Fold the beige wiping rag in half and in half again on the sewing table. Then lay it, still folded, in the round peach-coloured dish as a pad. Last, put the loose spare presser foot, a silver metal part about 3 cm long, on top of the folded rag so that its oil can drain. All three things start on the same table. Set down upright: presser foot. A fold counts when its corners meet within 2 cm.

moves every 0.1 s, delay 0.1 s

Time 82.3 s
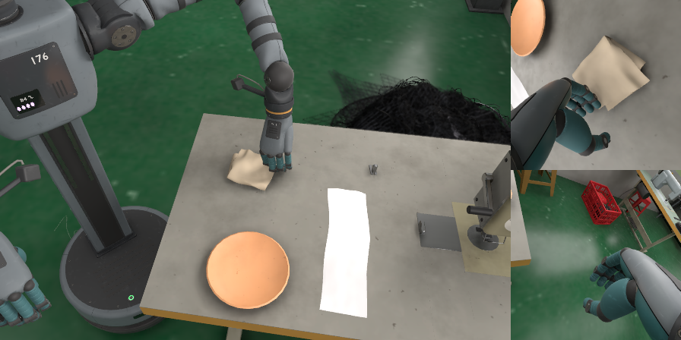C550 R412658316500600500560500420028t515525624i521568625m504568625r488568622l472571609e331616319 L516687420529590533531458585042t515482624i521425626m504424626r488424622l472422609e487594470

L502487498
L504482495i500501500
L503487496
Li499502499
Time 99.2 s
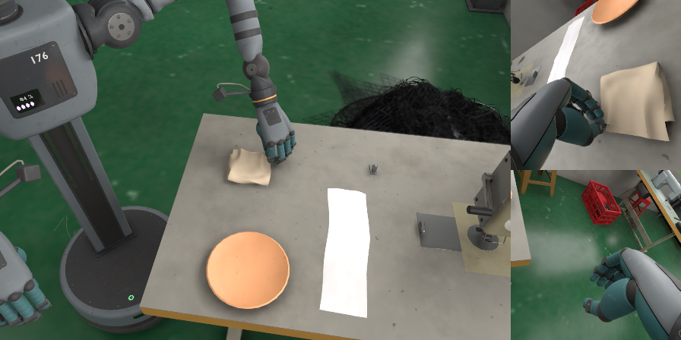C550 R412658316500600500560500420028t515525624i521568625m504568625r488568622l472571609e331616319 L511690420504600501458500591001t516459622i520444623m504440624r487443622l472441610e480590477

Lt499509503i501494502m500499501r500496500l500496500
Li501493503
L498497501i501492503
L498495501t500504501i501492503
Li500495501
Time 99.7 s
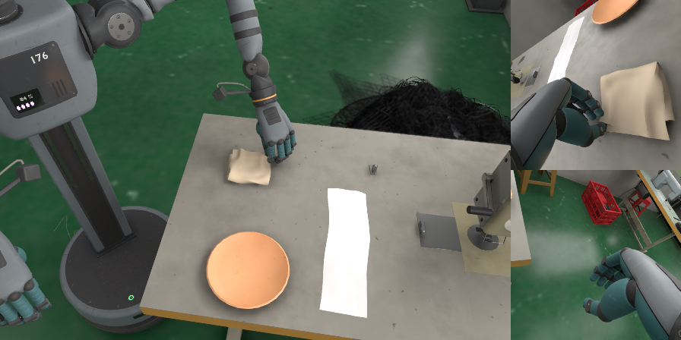C550 R412658316500600500560500420028t515525624i521568625m504568625r488568622l472571609e331616319 L510690421504600501458500591011t515466624i521440626m504439625r487439622l472437610e480589477

L499498501i500501499
Li499503499
hold
L498495499t500506500i500496499m500494500r500494500l500494500
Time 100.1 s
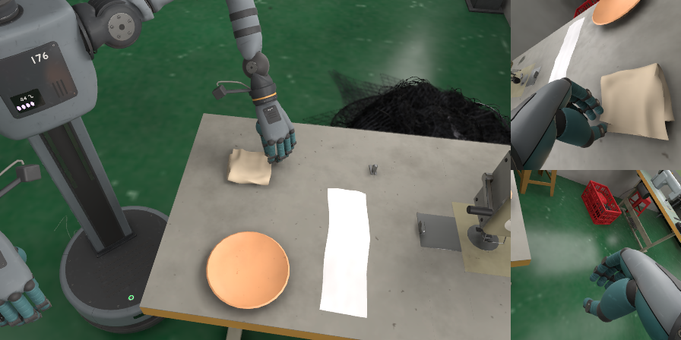C550 R412658316500600500560500420028t515525624i521568625m504568625r488568622l472571609e331616319 L510689421503600502458500591014t515467624i521438626m504439625r487439622l472437610e480589477

L496489496t500510500i500491499m500490500r500490500l501491500
L493486492501504500500i500491500l501491500
L490486487502509501500
L489489483502512502500
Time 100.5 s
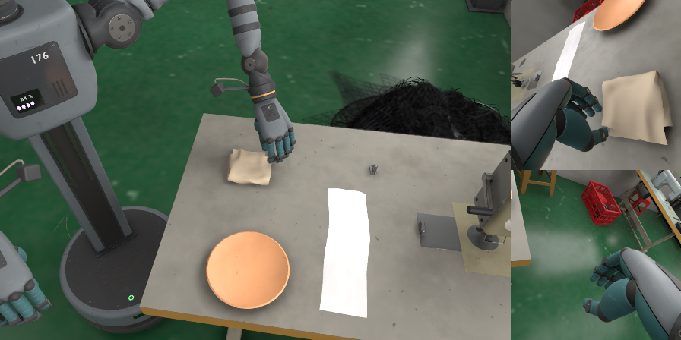C550 R412658316500600500560500420028t515525624i521568625m504568625r488568622l472571609e331616319 L509685419504600502460500592029t515475624i521431625m504431625r487431622l473429610e480585475

L488492481502514501500
L487494481502515501500
L487496481502514502500
L488498481503514502500
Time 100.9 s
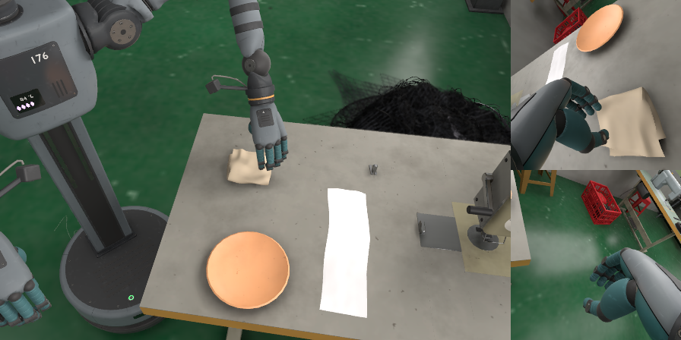C550 R412658316500600500560500420028t515525624i521568625m504568625r488568622l472571609e331616319 L504682411502600505480495598033t515477624i521429626m504429625r487429622l473427610e482582470

L487500481503514501500
L489504484502514501500
L492507489502513501500
L496510494501509501500
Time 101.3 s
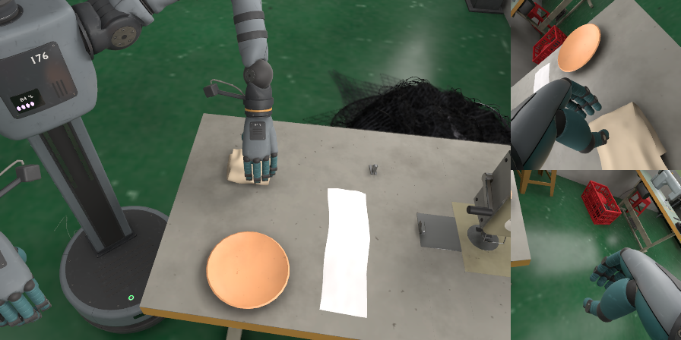C550 R412658315500600500560500420028t515525624i521568625m504568625r488568622l472571609e331616319 L499682402501600509502491600033t515477624i521429626m504429625r487429622l473427610e486583463

L498513498500504501500
L499513500
L499511501
L498507501
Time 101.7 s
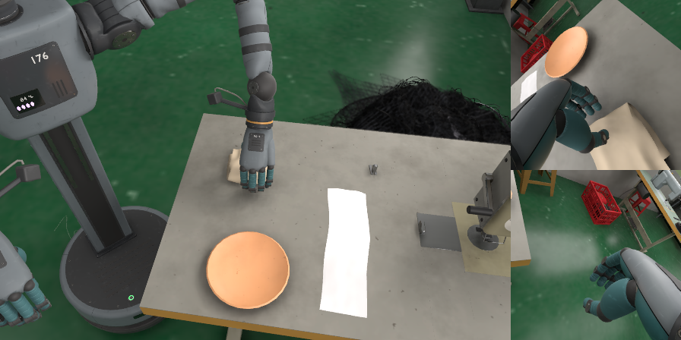C550 R412658316500600500560500420028t515525624i521568625m504568625r488568622l472571609e331616319 L498688401501599511511489599033t515477624i521429626m504429625r487429622l473427610e489589462

L499504500t500499500i500501500r500501500
L499502501t501498500i500501500r500505500l500505500
L499501504t501493499i500502500m500501500r500506500l500506500
L500501505t501489498i500504499m500502500
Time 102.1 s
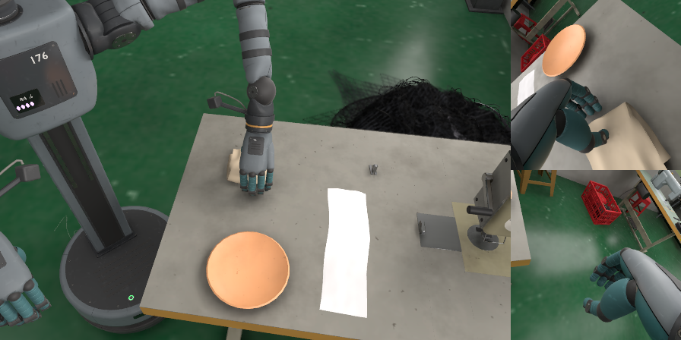C550 R412658316500600500560500420028t515525624i521568625m504568625r488568622l472571609e331616319 L498690400501599510511490599031t515476624i521431625m504429625r487430622l473428610e490591461

L500501505t501489498i500506499m500503500e499504505
L499501506t500494498r500502500l500502500
L499500505t500495499i500504500m500503500r500502500
L499499505t500498500r500503500l500502500
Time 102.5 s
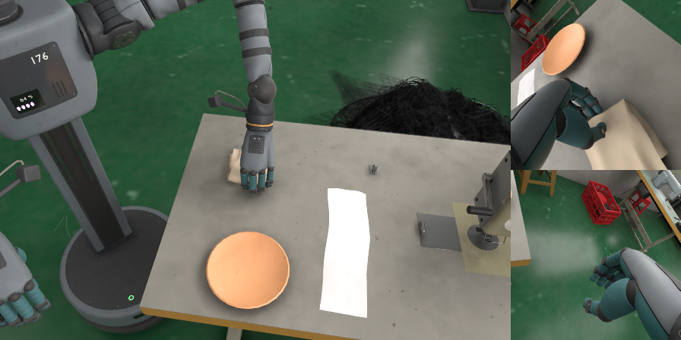C550 R412658316500600500560500420028t515525624i521568625m504568625r488568622l472571609e331616319 L498690402501599510511490599016t516465622i521436624m504432625r487435622l473433610e489592464

L499499505t500497500i500503500m500503500l500502500
L499499504t500497499i500503499m500503499r500503500l500503499
L499499504t500496499i500503499m500503499
L500499503r500502500l500502500
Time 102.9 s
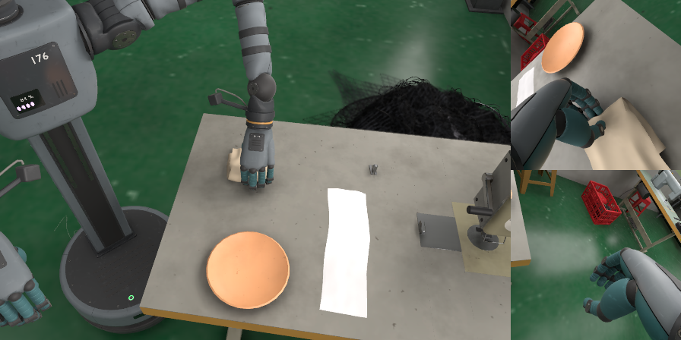C550 R412658316500600500560500420028t515525624i521568625m504568625r488568622l472571609e331616319 L498690404501599510511490599010t516462622i521439624m504435625r487438622l473436609e489592465

L499499503
Li500501500m500501500r500501500l500501500
Lt500499500r500501500
Li500502500m500501500l500501500
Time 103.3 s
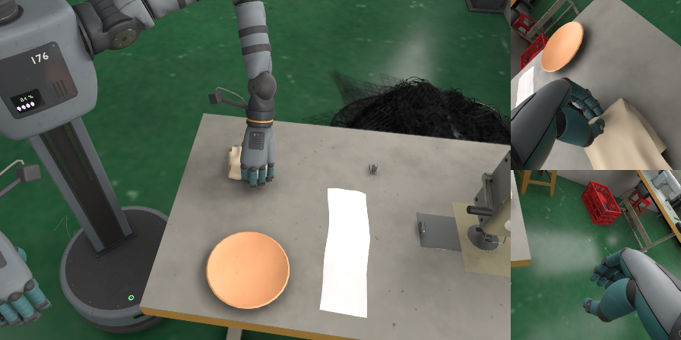C550 R412658316500600500560500420028t515525624i521568625m504568625r488568622l472571609e331616319 L498690405501599510511490599005t516460621i521441624m504437624r487440622l473438609e488592466

Lm500501500r500501500l500501500
Lt500498500r500501500
Lm500501500l500501500
Li500501500m500501500r500501500l500501500
Lt500498500i500502500m500502501r500502500l500502500
L500498501501500500500m500502500
L500495499506500499500t500498499
